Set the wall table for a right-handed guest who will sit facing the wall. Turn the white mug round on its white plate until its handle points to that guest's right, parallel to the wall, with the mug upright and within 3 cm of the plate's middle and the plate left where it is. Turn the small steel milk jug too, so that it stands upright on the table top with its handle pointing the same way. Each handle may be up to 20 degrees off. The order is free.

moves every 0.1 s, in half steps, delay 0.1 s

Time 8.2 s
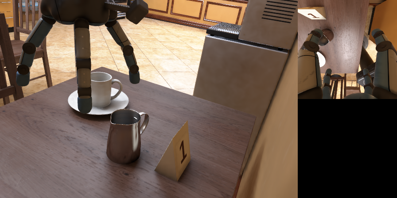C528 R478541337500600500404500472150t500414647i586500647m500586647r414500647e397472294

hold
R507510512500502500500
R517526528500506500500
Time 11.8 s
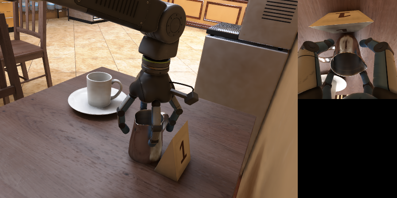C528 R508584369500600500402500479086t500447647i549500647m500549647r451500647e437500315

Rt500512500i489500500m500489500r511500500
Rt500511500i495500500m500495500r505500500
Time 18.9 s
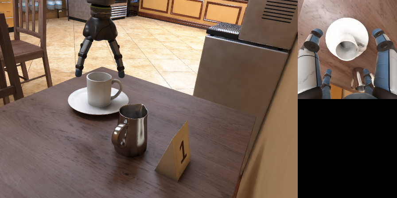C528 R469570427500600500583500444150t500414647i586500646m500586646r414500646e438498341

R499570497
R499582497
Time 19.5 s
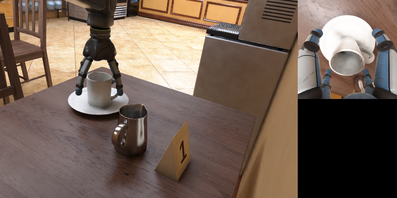C528 R468585427500600500583500444150t500414647i586500646m500586646r414500646e441503342

hold
hold
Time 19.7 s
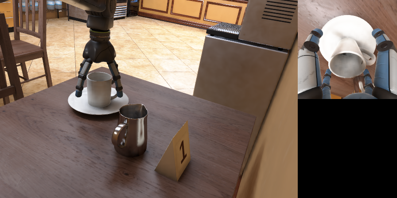C528 R468586426500600500583500445150t500414647i586500646m500586646r414500646e441503342

hold
Rt500506500i493500500m500494500r506500500
Rt500511500i488500500m500488500r512500500
Rt500511500i488500500m500488500r512500500
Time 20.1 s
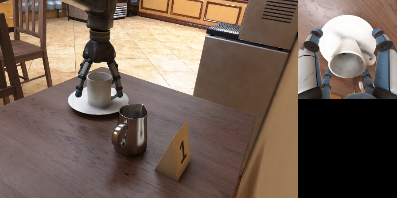C528 R468586426500600500583500444149t500418647i581500647m500582647r418500647e441503342

Rt500509500i488500500m500488500r511500500
Rt500506500i488500500m500488500r511500500
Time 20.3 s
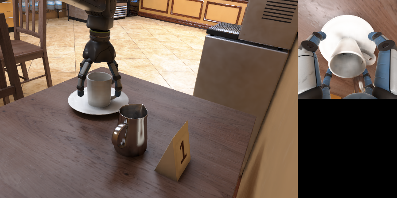C528 R468586426500600500583500444135t500424647i575500647m500575647r425500647e441503342

Rt500505500i488500500m500488500r512500500
Rt500505500i488500500m500488500r511500500
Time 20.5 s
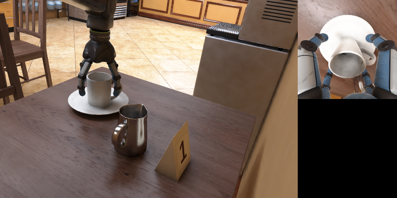C528 R468586426500600500583500444121t500430647i566500647m500567647r433500647e441503342

Rt500507500i488500500m500488500r512500500
Rt500508500i488500500m500488500r512500500
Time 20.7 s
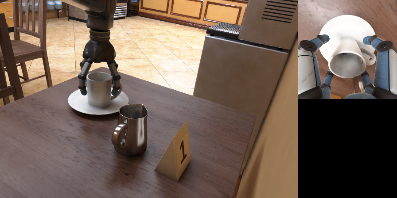C528 R468586426500600500583500444111t500433647i559500647m500560647r440500647e441503342

Rt500509500i488500500m500488500r512500500
Rt500509500i488500500m500488500r512500500
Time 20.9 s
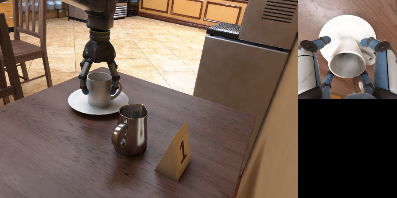C528 R468586426500600500583500444101t500437647i553500647m500554647r445500647e441503342

Rt500509500i488500500m500488500r512500500
Rt500509500i495500500m500495500r510500500
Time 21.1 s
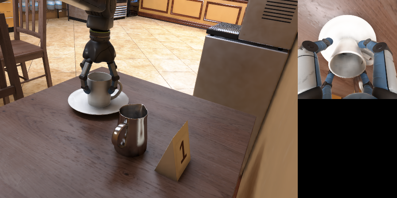C528 R468586426500600500583500444089t500443647i546500647m500547647r452500647e441503342

Rt500511500i500501500m500501500r499500500
Rt500512499r499501499
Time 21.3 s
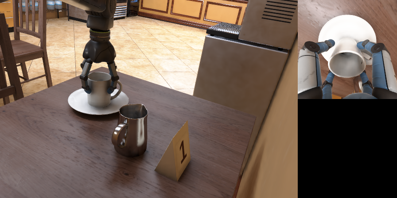C528 R468586426500600500583500444081t500448647i544499647m500545647r454499647e441503342

Rt500502499i497500499m500497499r503501499
Rt500503498i487500497m500486497r514500497
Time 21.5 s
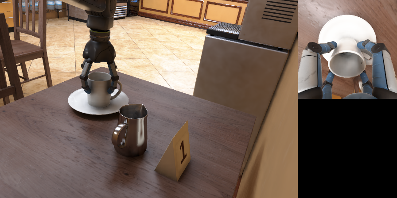C528 R468586426500600500583500445075t500456647i545500647m500547647r453500647e441503342

Rt500512497i475500493m500474493r526500493
Rt500521494i466500488m500466488r535500488
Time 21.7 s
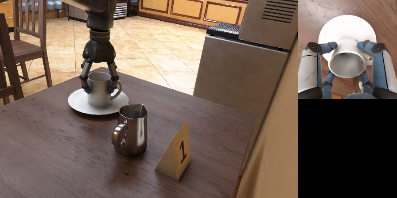C528 R468586426500600500583500445074t500455646i544500647m500545647r454500647e441503342

R500500500i467501488m500468489
R500496500r534502488
R500488500
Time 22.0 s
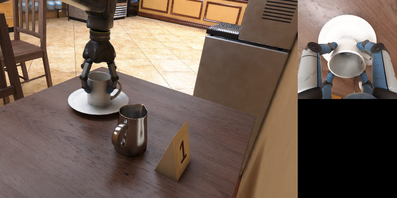C528 R468586426500600500583500444071t500456646i543499646m500543646r456499646e441503342

R500480500500512500500
R502476501500532500500
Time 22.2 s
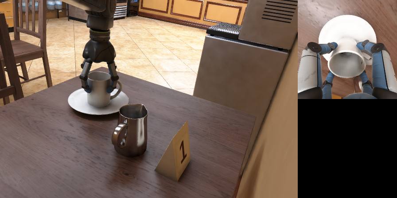C528 R468585426500600500583500444071t500456646i543499646m500543646r456499646e441503341

R502480501500564500500
R500484500500598500500e485472507
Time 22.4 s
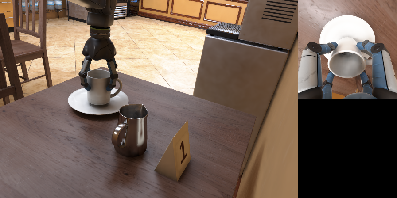C528 R468584426500600500577500436071t500456646i543499646m500543646r456499646e440502341

R500490500500622500500e483466510
R500494500500634500500e479464513
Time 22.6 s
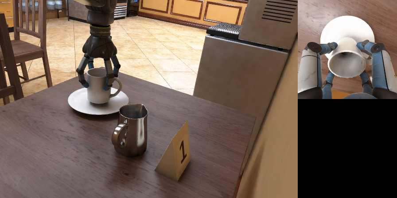C528 R468583426500600500556500417071t500456646i543499646m500543646r456499646e440501342

R500496500500636500500e481468514
R500498500500638500500e480468515
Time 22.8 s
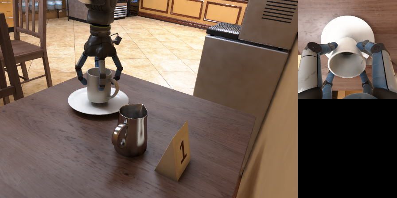C528 R468582426500600500520500402071t500456646i543499646m500543646r456499646e438498343

R500498500500638500500e480470515
R500498500500638500500e479470517
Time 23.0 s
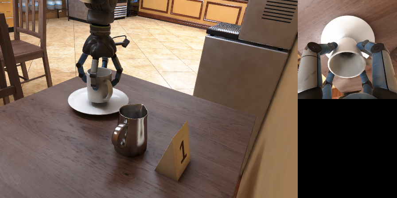C528 R468582426500600500480500402071t500456646i543499646m500543646r456499646e436495344

R500496500500632500500e479472517
R500498500500620500500e490486508
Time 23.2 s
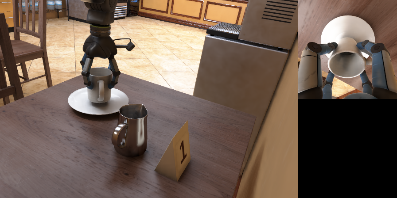C528 R468582426500600500444500417071t500456646i543499646m501543646r456499646e435493346

R500498500500602500500e495494504
R500498500500582500500
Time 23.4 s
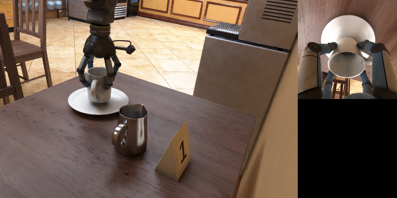C528 R468582426500600501415500447071t500456646i543499646m501543646r456499646e433491347

R500498500500558500500
Ri467500488m498469489r533501488
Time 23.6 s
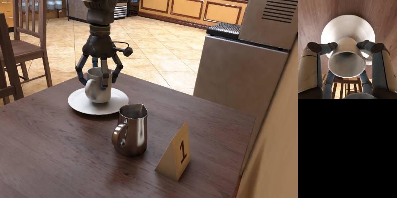C528 R468582426500600501407500462071t500456646i543500646m501543646r456499646e433491347

hold
hold
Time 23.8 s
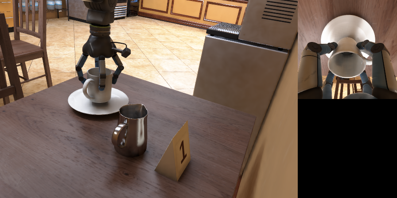C528 R468582426500600501404500470071t500456646i543499646m500543646r456499646e433490347

hold
R500508500
R500518500
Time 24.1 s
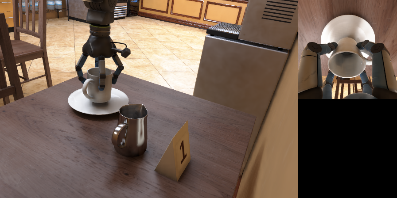C528 R468582426500600501404500471071t500456646i542500646m500543646r456499646e433490347

R500522500
R500520500500502500500
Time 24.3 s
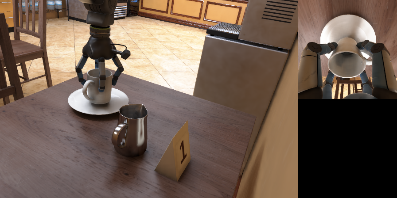C528 R468584426500600501404500470071t500456646i542500646m500543646r456499646e433491347

hold
hold
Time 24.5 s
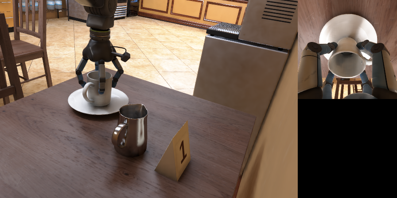C528 R468586427500600501404500471071t500456646i542500646m500543646r456499646e434491347

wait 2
R500502500t500510498i483499496m499483496r518501496
Rt500499500i499500500m500499500r501500500
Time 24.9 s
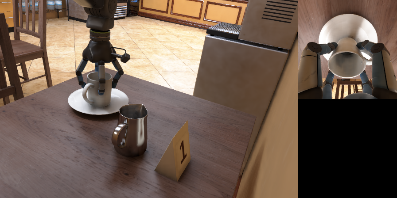C528 R468586426500600501404500471071t500456646i542500646m500543646r456499646e434492347

Ri501500500m500501500r499500500
R500500500t500499500i501500500m500501500r499500500
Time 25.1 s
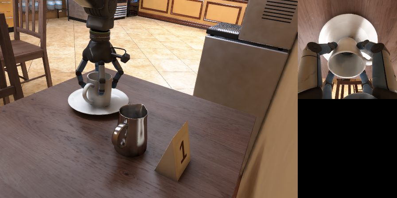C528 R468586427500600501404500471074t500454646i544499647m500544646r454498647e434492347

R500484500t500499500i502500500m500502500r499500500
R500464500t500498500i502500500m500502500r498500500
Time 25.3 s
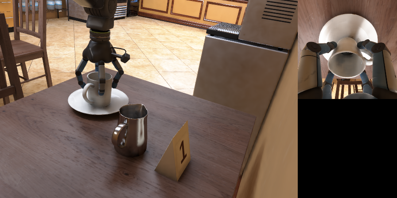C528 R468586427500600501404500471075t500454646i545500647m500545646r453498647e434492348

R501436498t500491500i510500500m500510500r492501500
R499416497t500486500i514500500m500514500r487501500e477466491
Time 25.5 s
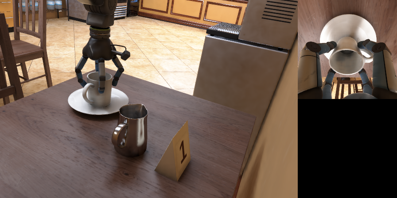C528 R469581426500600501404500471081t500451646i548500647m500548647r451499647e433490347

R495398494t500483500i518500500m500517500r484501500e469456489
R485390487t500483500i518500500m500518500r482501500
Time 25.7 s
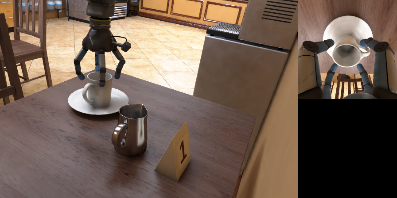C528 R468576426500600501404500471097t500442646i555500647m500556647r444499647e432489346

R467394470t500485501i518500500m500518500r482501500
R452406457t500482500i518500500m500518500r482500500
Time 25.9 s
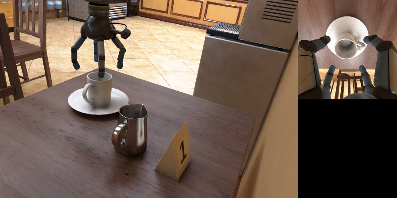C528 R467566425500600501404500471119t500431647i567499647m500567647r433500647e429484345

R448428452t500486500i516500499m500516499r484500499
R455448460
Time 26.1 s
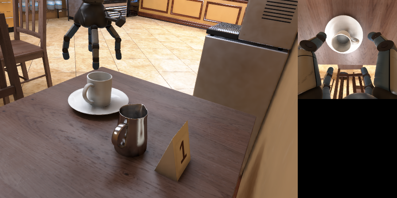C528 R462557420500600501404501471147t500418647i581500647m500581647r418500647e423477339

R471472475t500497500m500505500
Rt500498500r499500500
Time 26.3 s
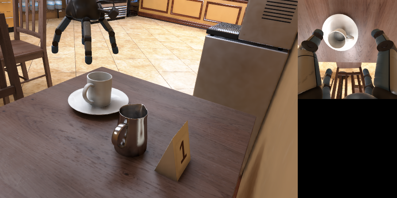C528 R459554418500600501404501471150t500415647i585500646m500585646r414500646e421475337

Rt500499500
hold
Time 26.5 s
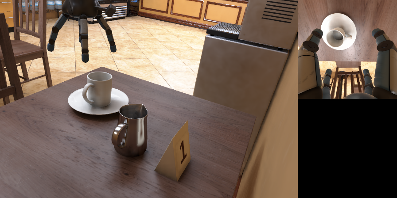C528 R458553417500600501404500471150t500414647i586500646m500587646r414500646e419474336

R500500500
hold
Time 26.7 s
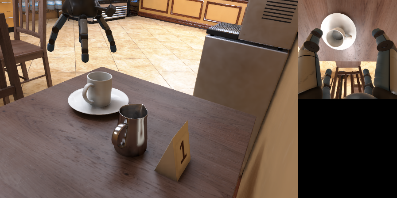C528 R458553417500600501404500471150t500414647i586500646m500586647r414500646e419474336

hold
hold
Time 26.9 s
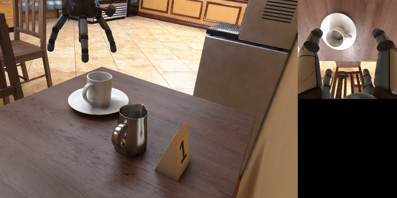C528 R458553417500600501404500471150t500414647i586500646m500586647r414500646e419474336

hold
hold
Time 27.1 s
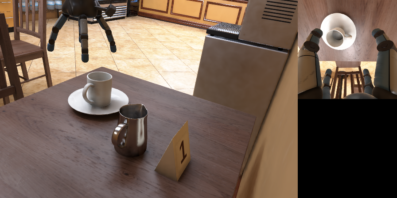C528 R458553417500600501404500471150t500414647i586500646m500586647r414500646e419474336

done
